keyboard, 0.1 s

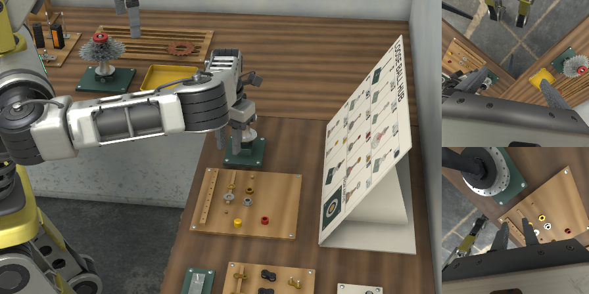R -11 966 1304, 0 100 0, 83 0 -55, 29. L -222 722 1439, 0 100 0, -37 0 93, 110. Base. Camera 1046, -2 60 80, 100 3 0

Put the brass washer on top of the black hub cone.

R> d1 f9 s12 q4
